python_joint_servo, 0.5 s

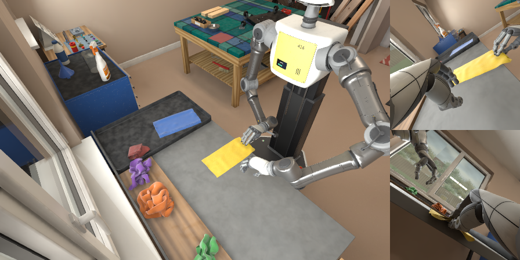R joints 1 12 -69 79 -101 -72 116, 423 26 14, 87 1 -50, 50 1 87, 0, tips 16 39 136, 25 54 136, 7 55 137, -11 51 132. L joints 50 64 -83 86 -28 31 83, 590 218 100, 7 -25 -96, -26 93 -26, 35, tips 14 -25 134, 24 -76 135, 6 -77 135, -11 -77 132. Torso joints 791. Base. Camera 1134 607 1061, -37 -59 -72, -81 59 -7
right.servo_j([0.009, 0.216, -1.210, 1.379, -1.756, -1.261, 2.027])
right.gripper.move(0.000)
right.move_thumb(0.016, 0.039, 0.136)
right.move_index(0.025, 0.054, 0.136)
right.move_middle(0.007, 0.055, 0.137)
right.move_ring(-0.011, 0.051, 0.132)
left.servo_j([0.871, 1.125, -1.449, 1.503, -0.494, 0.545, 1.448])
left.gripper.move(0.035)
left.move_thumb(0.014, -0.025, 0.134)
left.move_index(0.024, -0.076, 0.135)
left.move_middle(0.006, -0.077, 0.135)
left.move_ring(-0.011, -0.077, 0.132)
torso.move(0.791)
base.move(0.000, 0.000, 0.000)

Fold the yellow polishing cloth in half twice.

right.servo_j([-0.002, 0.223, -1.196, 1.444, -1.710, -1.222, 1.960])
right.move_thumb(0.020, 0.064, 0.127)
right.move_index(0.022, 0.043, 0.132)
right.move_middle(0.006, 0.046, 0.132)
right.move_ring(-0.011, 0.052, 0.132)
left.move_thumb(0.015, -0.025, 0.134)
left.move_index(0.025, -0.076, 0.136)
